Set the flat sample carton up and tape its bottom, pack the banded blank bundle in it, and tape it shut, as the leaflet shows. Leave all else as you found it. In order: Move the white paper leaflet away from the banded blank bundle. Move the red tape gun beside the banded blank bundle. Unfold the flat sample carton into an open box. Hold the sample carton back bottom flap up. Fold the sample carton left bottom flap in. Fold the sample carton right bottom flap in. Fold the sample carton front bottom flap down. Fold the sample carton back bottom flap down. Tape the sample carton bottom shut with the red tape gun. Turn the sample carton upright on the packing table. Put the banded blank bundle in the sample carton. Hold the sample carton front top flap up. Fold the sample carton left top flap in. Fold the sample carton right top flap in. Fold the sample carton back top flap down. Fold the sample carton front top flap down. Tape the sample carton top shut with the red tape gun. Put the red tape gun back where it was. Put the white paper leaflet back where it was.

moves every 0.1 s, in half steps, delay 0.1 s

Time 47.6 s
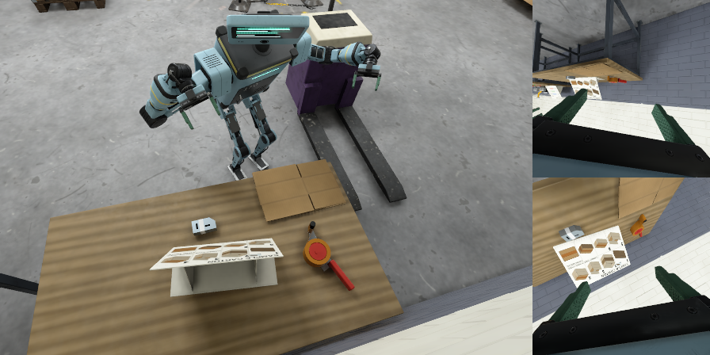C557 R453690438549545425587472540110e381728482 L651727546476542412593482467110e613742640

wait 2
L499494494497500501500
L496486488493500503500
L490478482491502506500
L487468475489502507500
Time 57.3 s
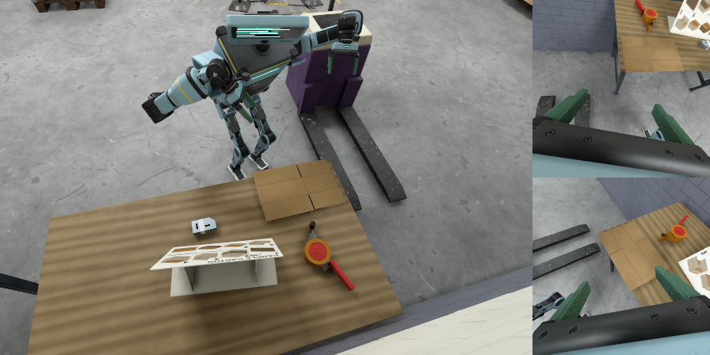C557 R500691451564574478487482403110e401692458 L605691525500576435400500499110e630689622

R497502498515518498500
R497500498513516499500e498492503
R498500496513514499500e496486507
R499500497510512499500
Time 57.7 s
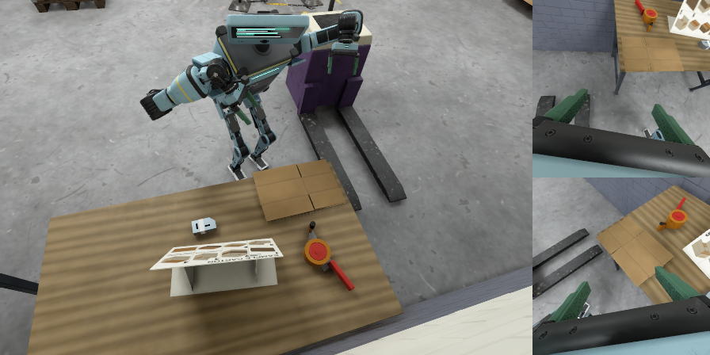C557 R500691451562576478474493404110e400690459 L605692525500576435400500499110e630689622

R498500499507510500500
R498502499507508500500
R498500499506506499500
Re495496504
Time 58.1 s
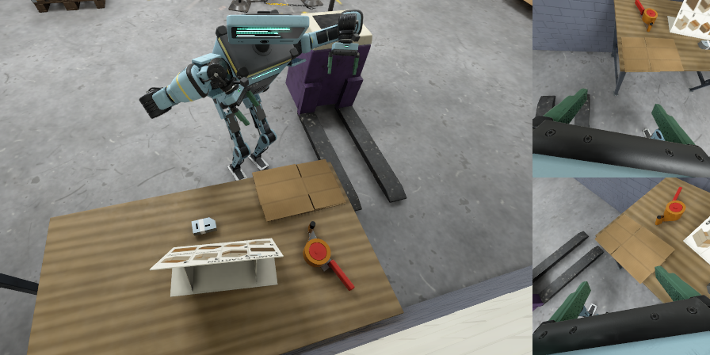C557 R499692450561577479467500406110e400689459 L605692525500576435400500499110e630689622

R500500500
hold
hold
R496504457510504499492
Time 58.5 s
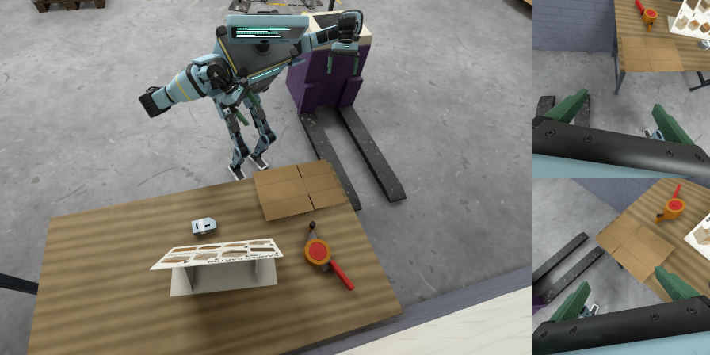C557 R499692450561577478466500406110e400689460 L605692525500576435400500499110e630689622

R493508418523508498485
R490512399525508497500
R490512399525508497492
R491510402525508497500
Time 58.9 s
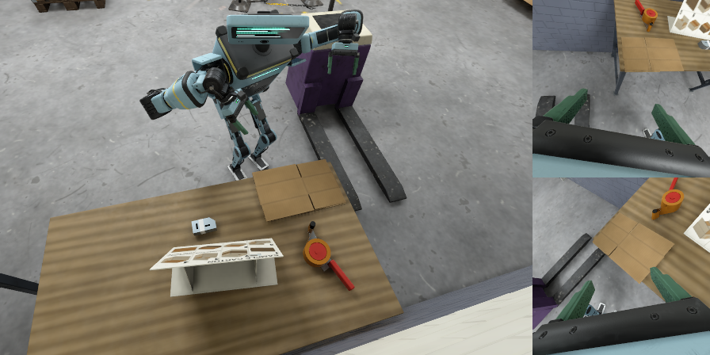C557 R497694433561578487462514409088e402691458 L605692525500576435400500499110e630689621

R491508402524508499492e531496481
R492508403524508499500e536492480
R492508403523510498493e547492475
R491510405523510498500e551494475
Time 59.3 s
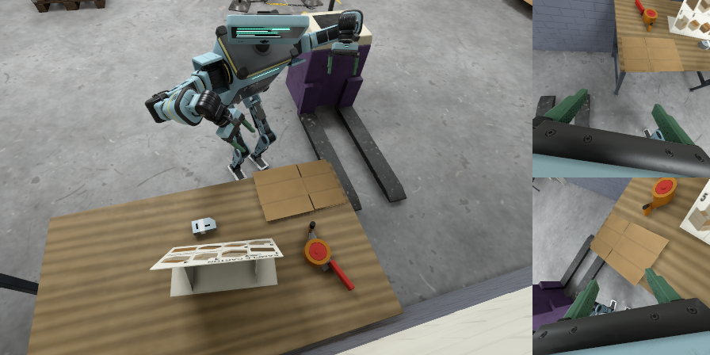C557 R495696412562579499457533416073e410690453 L605692525500576435400500499110e630689622

R492508408523508498492e560488476
R493506420520506498500
R495504433515506498500
R496504439514506500500
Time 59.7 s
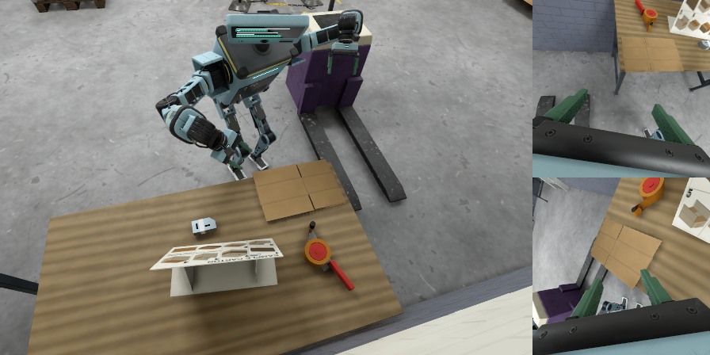C557 R493698394563577509454547424064e424688448 L605692525500576435400500499110e630688622

R498502454510504499500
R501500479
R500500496500502500500
hold
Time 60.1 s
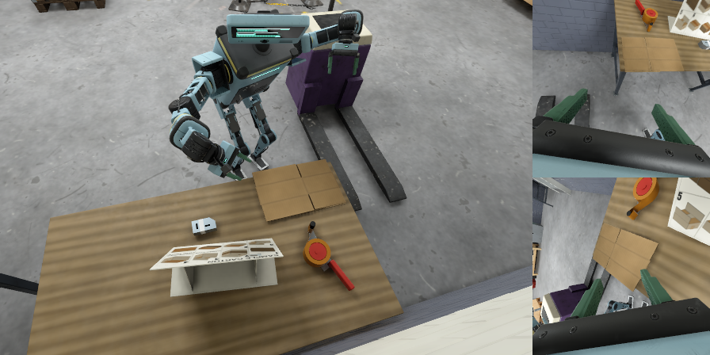C557 R492698386564576512453552429064e432686446 L605692525500576435400500499110e630688622

hold
hold
R500498500 B500498501
B499496502
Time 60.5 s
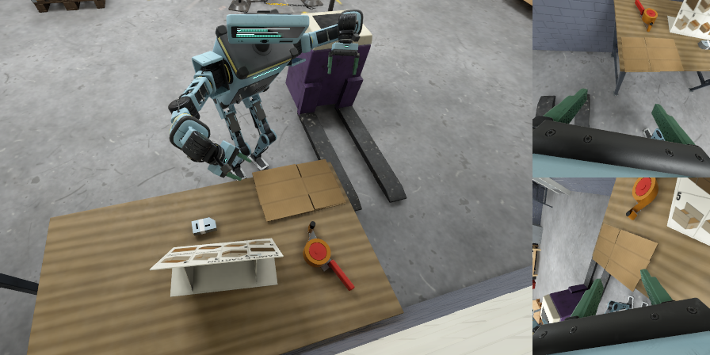C557 R492698386564576512452552429064e432686446 L605692525500576435400500499110e630688622

B498494503
B498493504
R500500500 B498491505
B498489506
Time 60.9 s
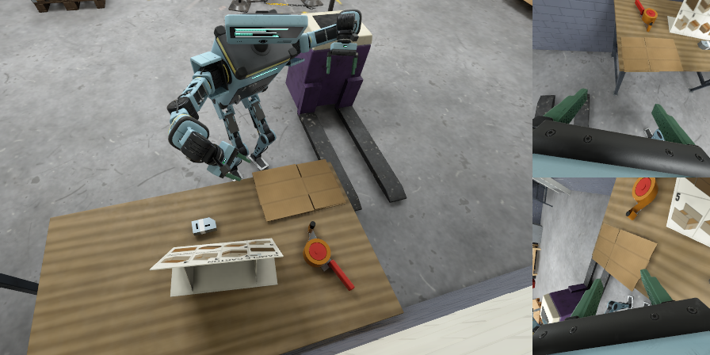C557 R492698385564576512453552428064e431686444 L603692525501576435400500498110e626688622

B497487507
B497485508
B496483508
B496481509
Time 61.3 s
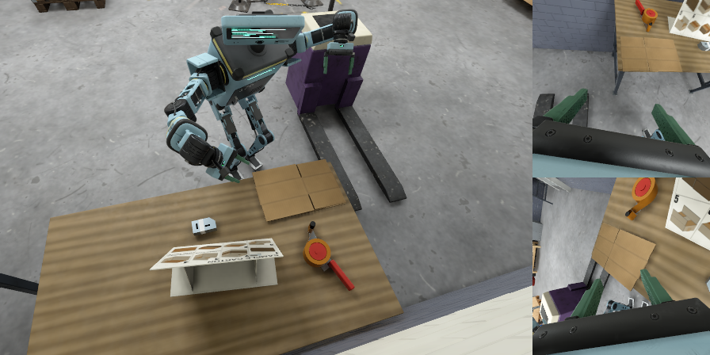C557 R490698383564576514455551427064e428686440 L598692525502576435400500496110e619688623

B496480510
B495478512
B495477512
B495475513
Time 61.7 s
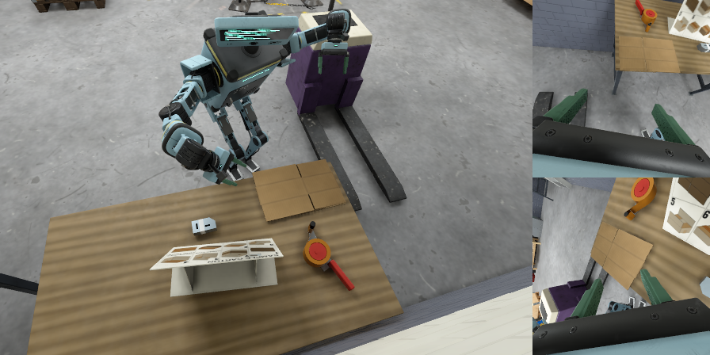C557 R488698379563576516457551426064e424686435 L592692525504576435400500493110e609688623

B494473514
B494472515
B493471515
B493470516
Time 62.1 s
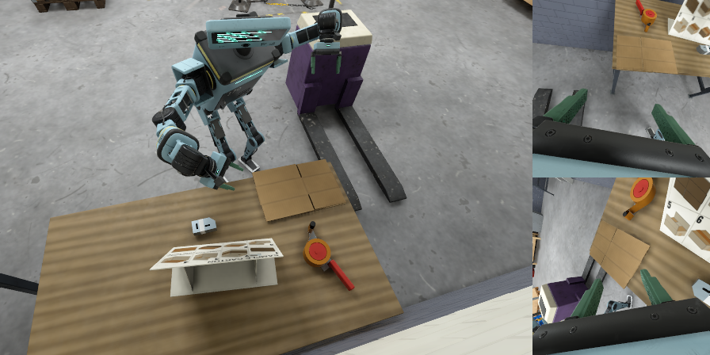C557 R486698375563576518460551424064e419686427 L583692525507576436401500489110e595688624

B493468516
B493467517
B493466518
B493465518
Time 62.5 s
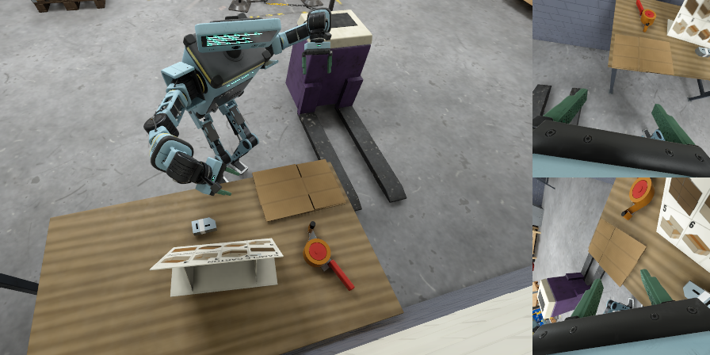C557 R482698369562576522464552422064e413686418 L572692524510576436401500484110e579688623

B492463519
B492463519
B492462520
B492462520
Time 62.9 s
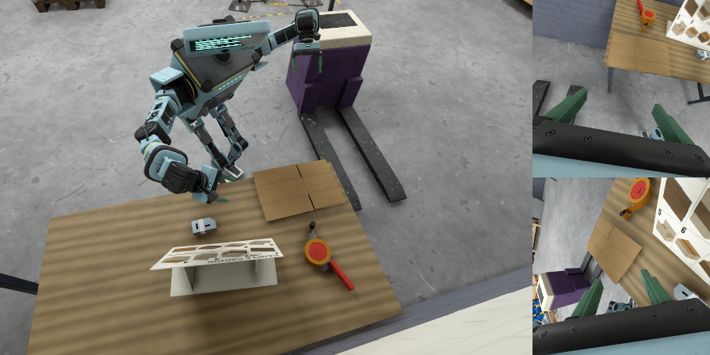C557 R480698362560576525469552420064e407686407 L560691522514576437402500478110e562688622

B492461520
B492460520
B492459521
B491459521
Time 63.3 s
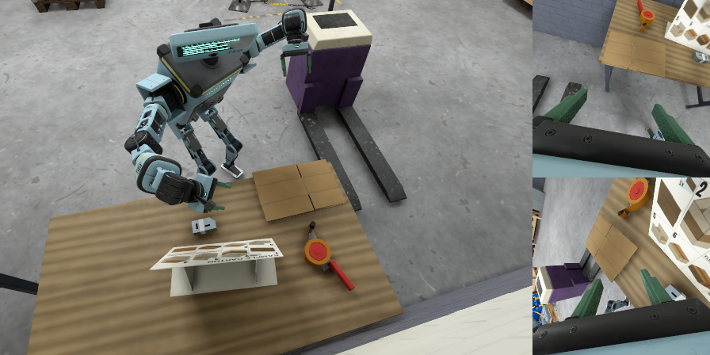C557 R477698355559576529474551418064e402686395 L548692520518576438404500472110e543688619

B491459521
B491459522
B492459522
B492459522
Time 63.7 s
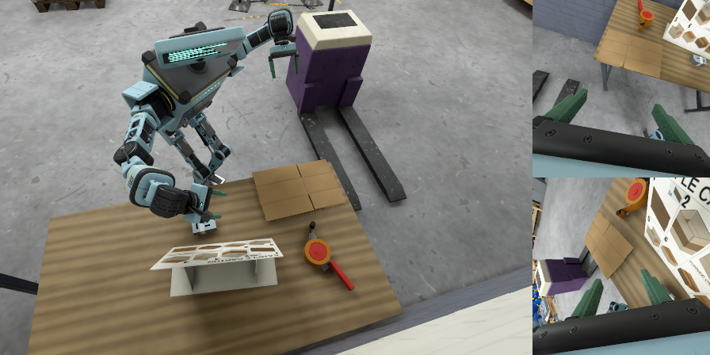C557 R475698347557576533479551417064e398686382 L534692516522576439406500466110e523688615

B491459521
B491459521
B491459521
B492460520
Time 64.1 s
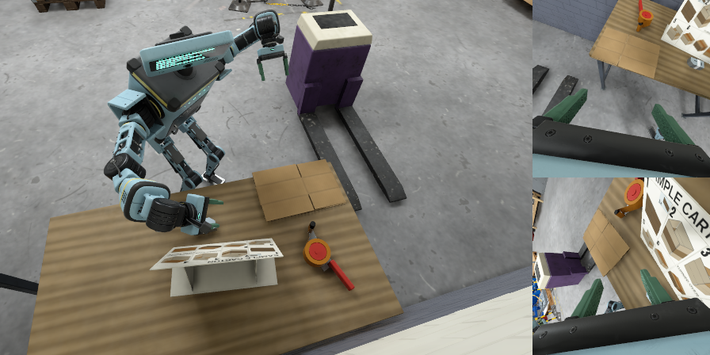C557 R473698340554576536484551416064e394686369 L522692512526576441408500460110e504688610

L503500499502500501500 B492460520
B492461521
L498500499 B492462520
B492462520
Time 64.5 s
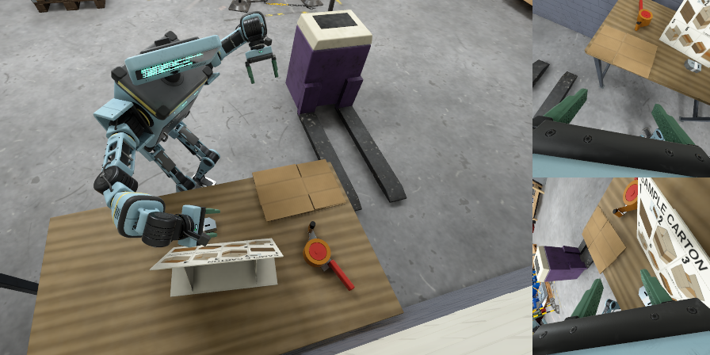C557 R472698332552576539490552415064e391686357 L510691506529577443411500454110e487688603

B492463519
B492464519
B492465518
B493466518
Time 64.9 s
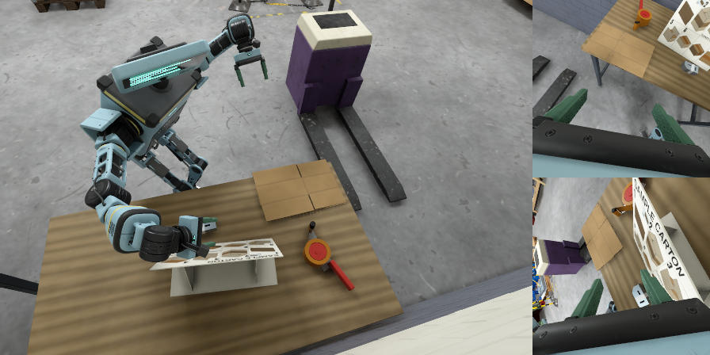C557 R471698324550576542495552414064e389686345 L499692501532577445414500449110e470688597

B493467517
B493468516
B493469516
B494470516
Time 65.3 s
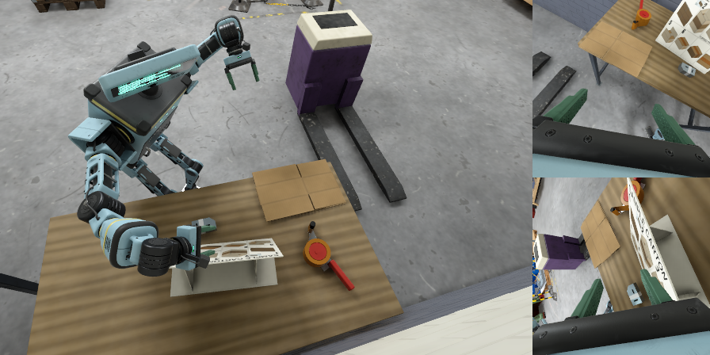C557 R471698318548576545499551414064e388686334 L489692496535577446417500445110e456688590

B494472514
B494474513
B495475513
B495477513
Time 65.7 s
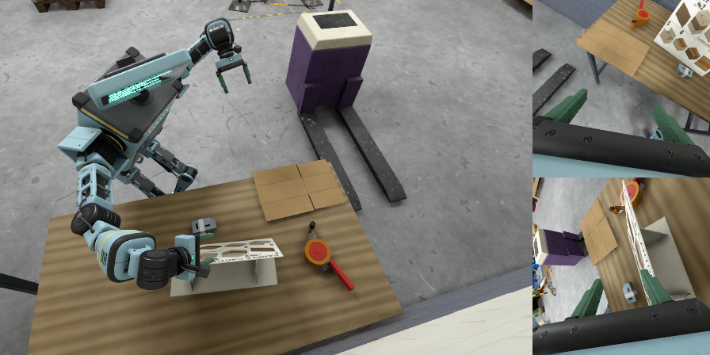C557 R471698313546576547503552414064e387686326 L482692491538577448419500441110e445688583

B495478511
B495480510
B496482510
B497483509
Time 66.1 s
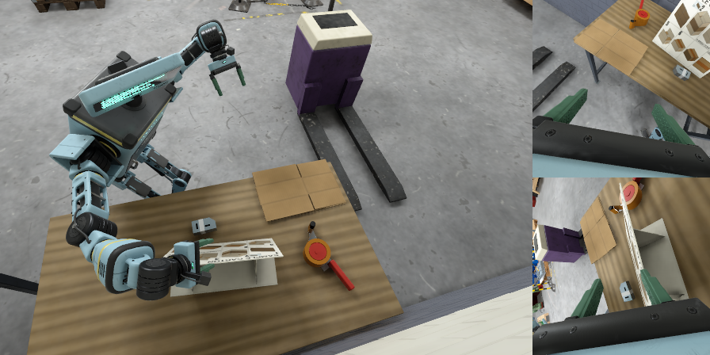C557 R471698308544576548506552414064e387686319 L476691487539577449421500439110e436688579

B497485508
B497487507
B497489506
B498490505
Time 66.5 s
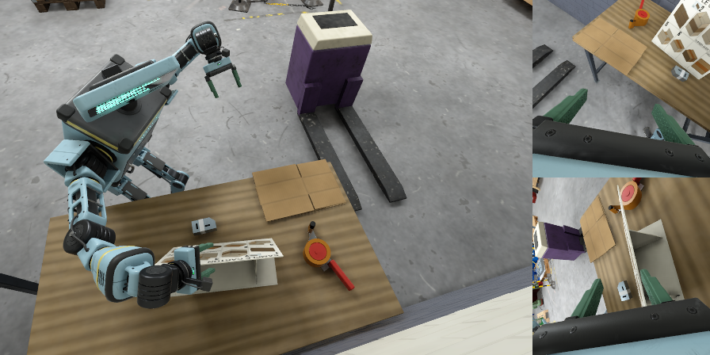C557 R472698306543576549508552415064e387686315 L472692485540577450423500437110e431688575

B498492504
B499494503
B499497501
hold
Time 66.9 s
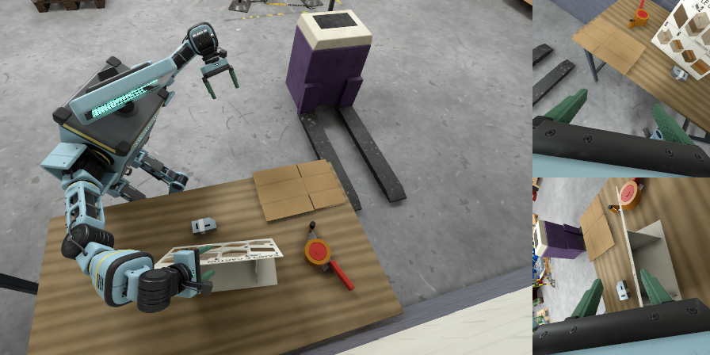C557 R472698304542576550508552415064e387686313 L470691483541577451423500436110e428688573

hold
hold
hold
hold
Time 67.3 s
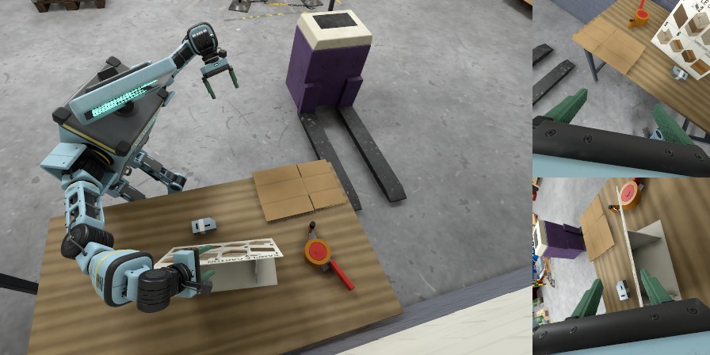C557 R471698304542576550508552415064e387686313 L470692483541577451423500436110e428688574

hold
R511538502500502500496
R520572506
R521576508
R520556513
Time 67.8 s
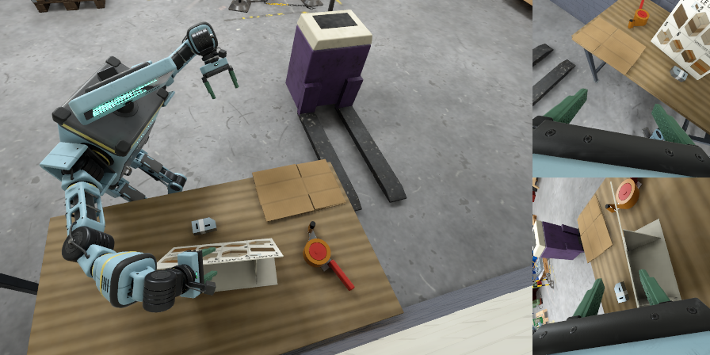C557 R474708305543576549508551415060e386692311 L470692483541577451423500436110e428688574

R521542520
R518534523
R510522514
hold
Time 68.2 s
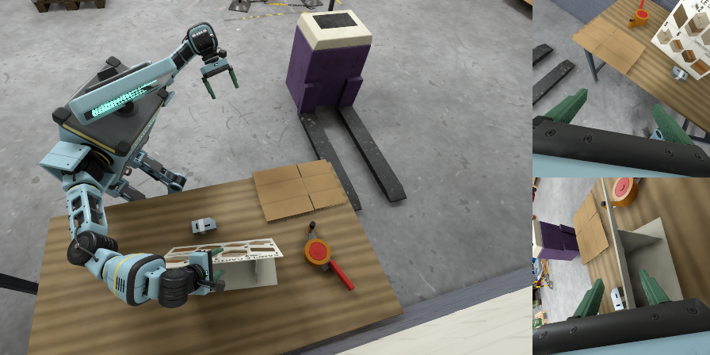C557 R478717309542576549508551414060e387696311 L470692483541577451423500436110e428688574

R500500500
hold
R500500500500500500460
R500500500500500500460
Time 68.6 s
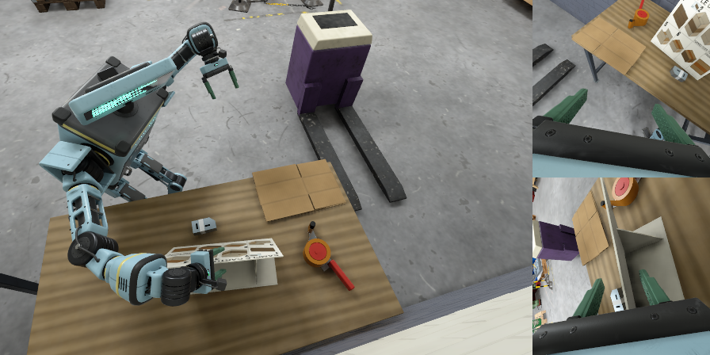C557 R478717309543576549508551415060e387696311 L470692483541577451423500436110e428688574

R500500500500500500460
R500500500500500500460
R500500500500500500471
hold
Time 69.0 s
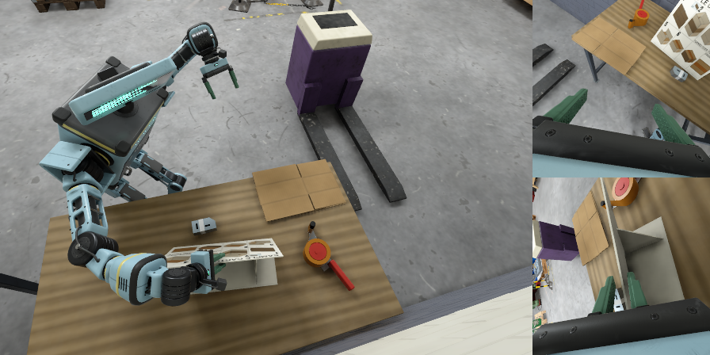C557 R478717309543576549508551414007e387696311 L470692483541577451423500436110e428688574

hold
hold
hold
hold
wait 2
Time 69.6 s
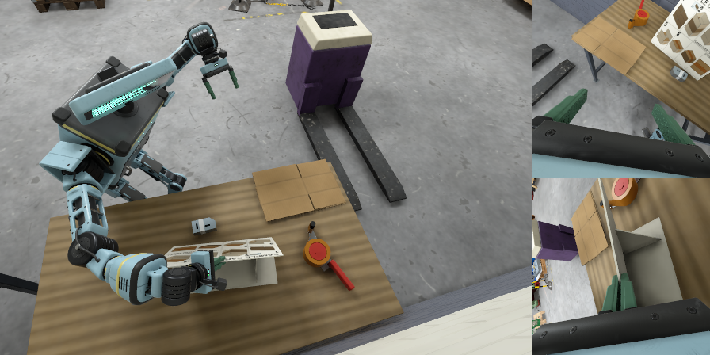C557 R478717309543576549508551414003e386696311 L470692483541577451423500436110e428688574

R500496500
hold
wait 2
R499470502
R496442502e511468509
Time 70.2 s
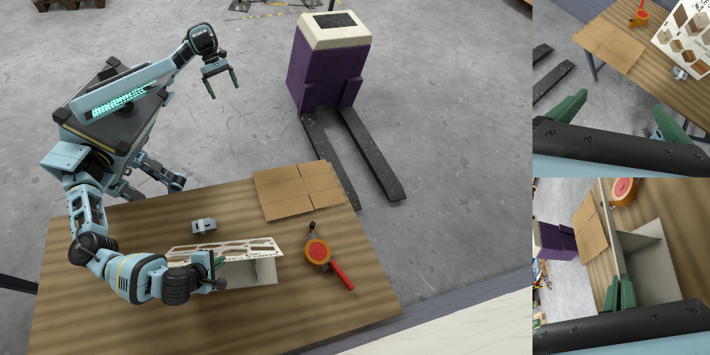C557 R478717309543576549508551414003e387695311 L470692483541577451423500436110e428688574

R489436517501494498500e506468506
R479448534501484498500e499478502
R464460553501472498500e489488495
R455470568501464498500
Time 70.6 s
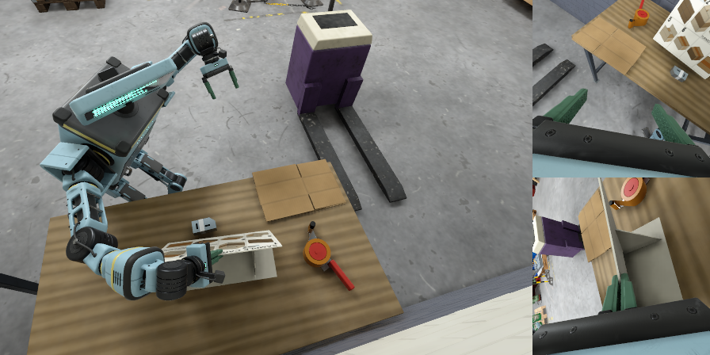C557 R475704314538576552515551415003e387689312 L470691483541577451423500436110e428688574

R449476574502462501500
R451478571502464501500
R470486545502478501500
R490496515
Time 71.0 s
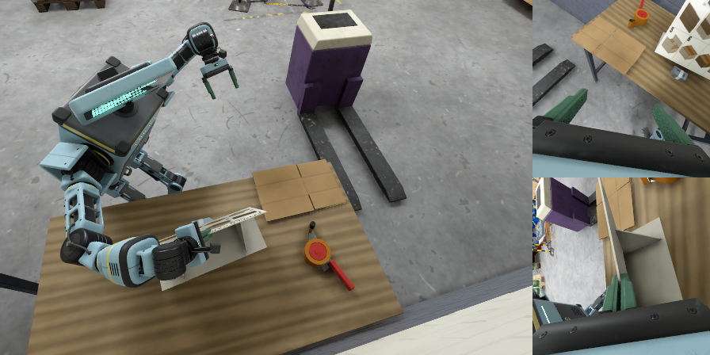C557 R466699329524576561537551422003e384690311 L470692483541577451423500436110e428688574

hold
hold
hold
R499498502
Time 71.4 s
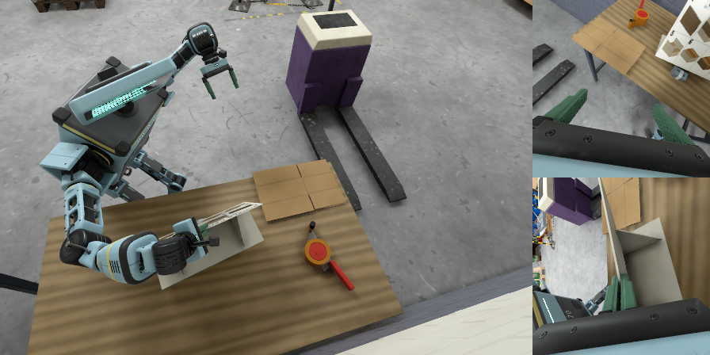C557 R465699330523576561537551423003e384690311 L470692483541577451423500436110e428688574

B499499496
B495495484
B489490467
B484485450
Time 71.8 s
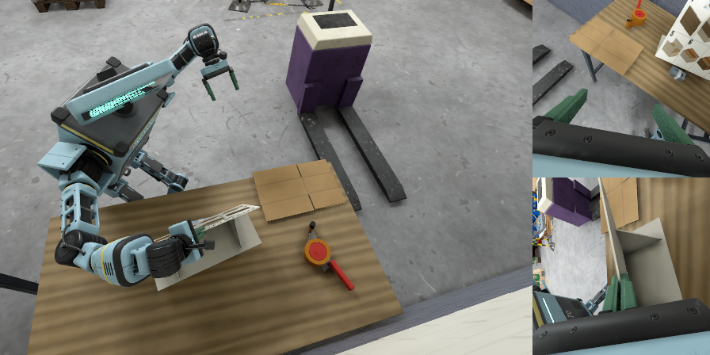C557 R457699324525576560533551421003e375690308 L470692476538577449420499440110e431688568

B481482440
B479481434
B479481435
B480483440
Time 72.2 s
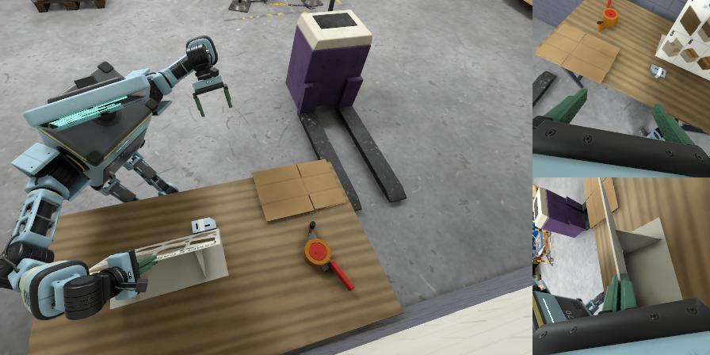C557 R420699299537576554518551416003e337690300 L461692447528577442410500456110e442688545

B484486451
B489490465
B495495483
hold
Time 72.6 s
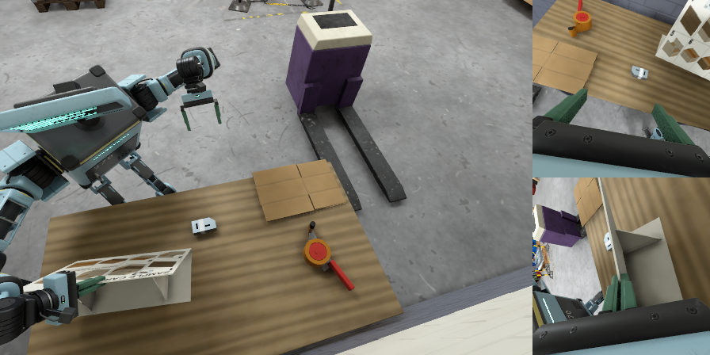C557 R396699289543576550508551415003e314690299 L453691431522577440406500466110e445688531

hold
hold
hold
hold
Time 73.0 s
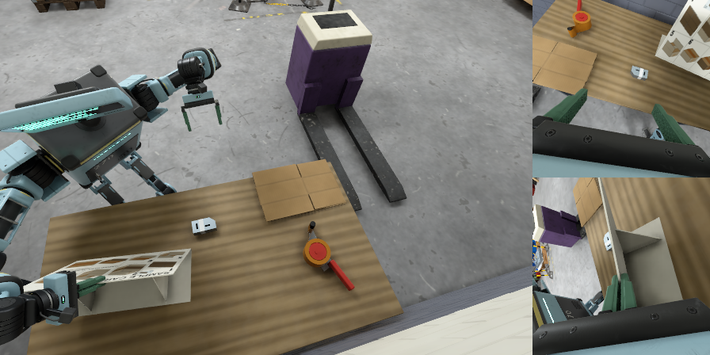C557 R397699290542576550509551415003e315690299 L454692432522577440406500466110e445688531

hold
hold
R500540500
R498578499
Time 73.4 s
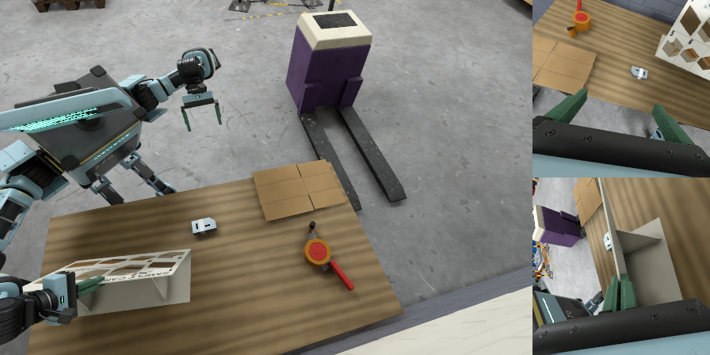C557 R397702290543576549509551414003e313691298 L454692432522577440406500466110e445688531

R498578496
R498548499
R501532503502498501500
R501526503502500501522
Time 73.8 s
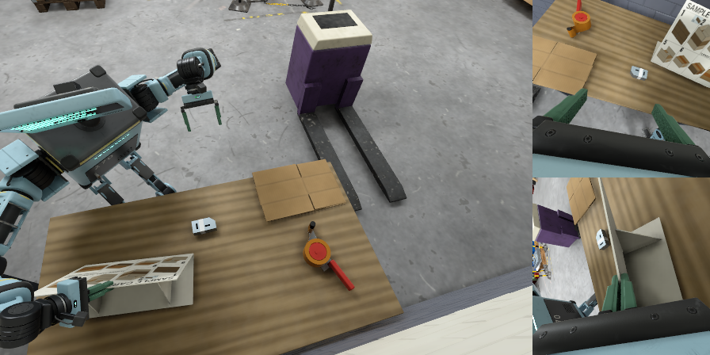C557 R397715289542576550509551414003e310698297 L454692432522577440406500466110e445688531

R500516500
R498506499
hold
R499502502500500500525
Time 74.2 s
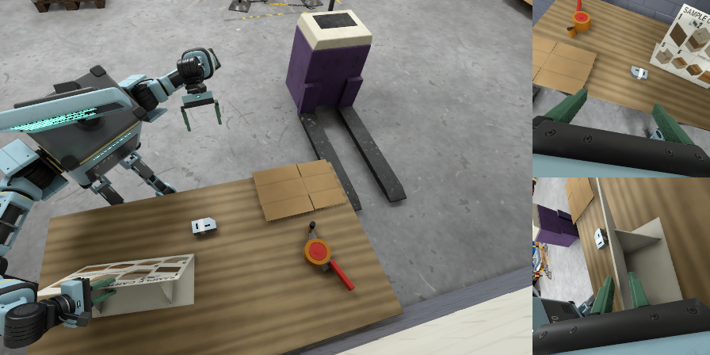C557 R397717289542576550508552415025e310699297 L454692432522577440406500466110e445688531

hold
R500500500
hold
hold
hold
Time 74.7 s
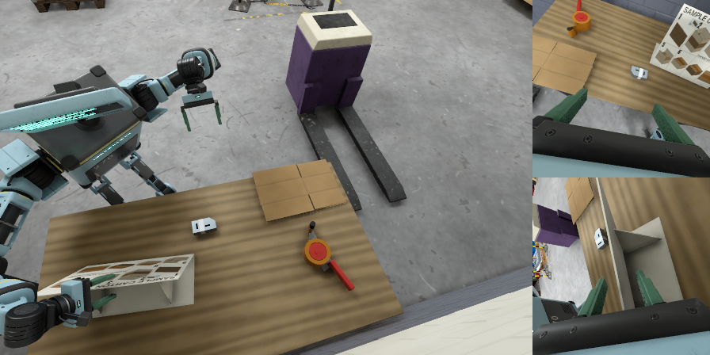C557 R397717289542576550508552415050e310699297 L454692432522577440406500466110e445688531

hold
hold
R500502500
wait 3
R489476484
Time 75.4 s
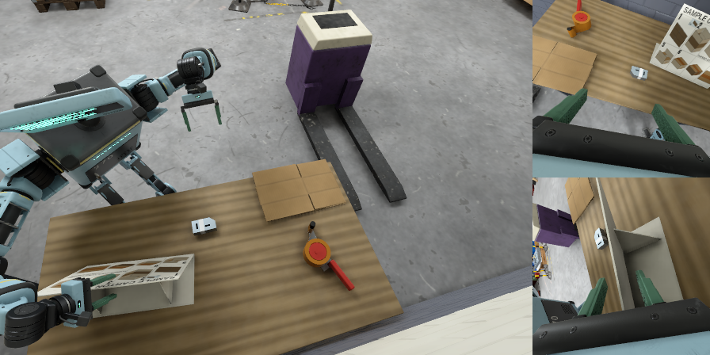C557 R397718289542576550508551415050e309699297 L454692432522577440406500466110e445688531

R477452469e504472500
R476446463497502501500
R482458465496508502503
R494474468494520501500
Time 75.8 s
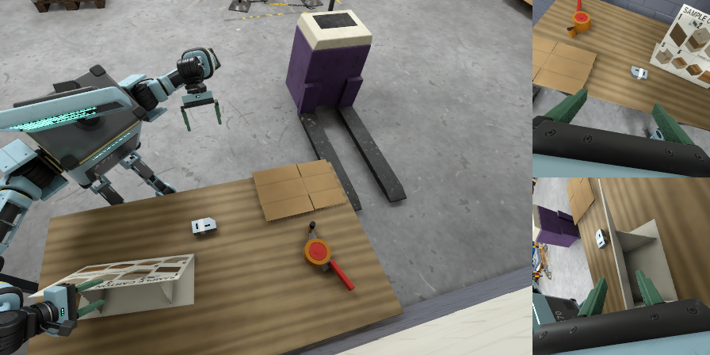C557 R392708282543576548506551414052e311693298 L454692432522577440406500466110e445688531

R504486472490530501500
R507492474487534501500
R507492474489536503500
R508494472489534503500
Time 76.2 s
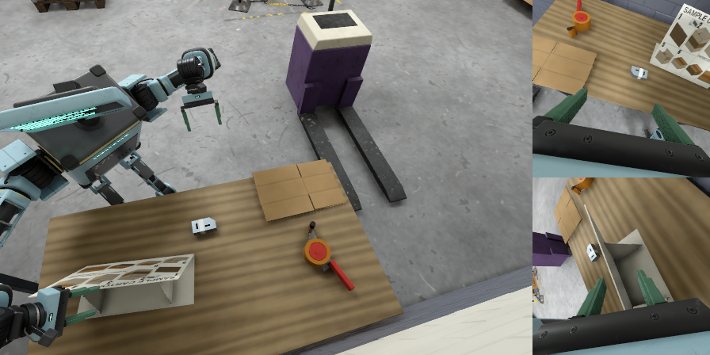C557 R393705276551580530484544412053e306692298 L454692432522577440406500466110e445688531

R509496470489534503503
R508494472487536501500
R508494472487536501500e487490501
R506494471489534503500e488486504
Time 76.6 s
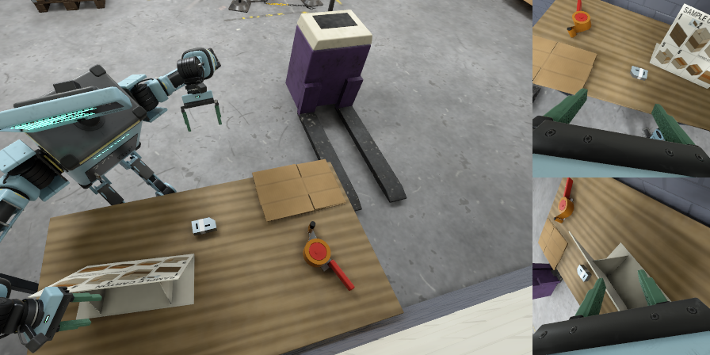C557 R395704270555583509460536415056e303691298 L454692432522577440406500466110e445688531

R505494470489534503500
R504494472489536503500
R505494473487536501503
R505492473486534503500
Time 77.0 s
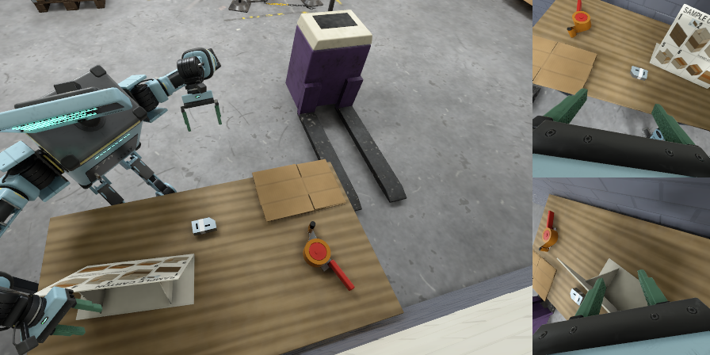C557 R396703264553584487439528426059e303688299 L454691432522577440406500466110e445688531

R505492473489534503500
R504494472489534503500
R504494472489534503503
R503492473489534503500
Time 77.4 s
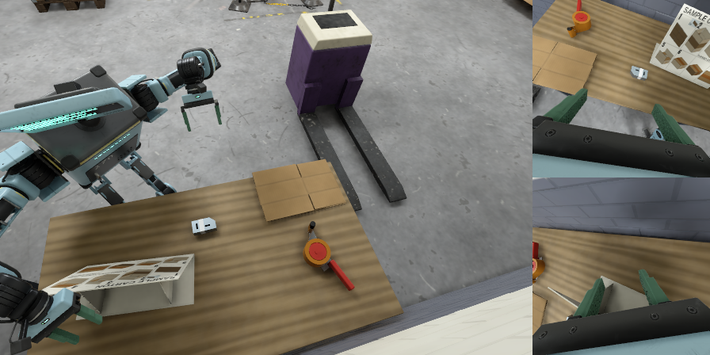C557 R397701258546583468421521442062e306686299 L454692432522577440406500466110e445688531

R501492472487536501500
R503492473486536503500
R503492473488534504500e526478507
R503492473489534503500e529480506
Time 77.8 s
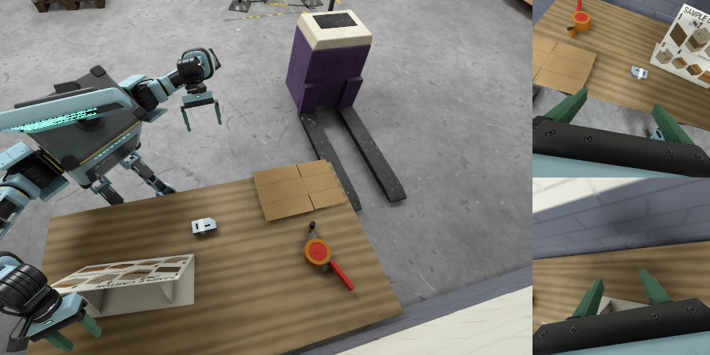C557 R397700252533580450408515463062e311683300 L454692432522577440406500466110e445688531

R500492474489532503503
R500496486493520500500
R500498496497508501500
hold
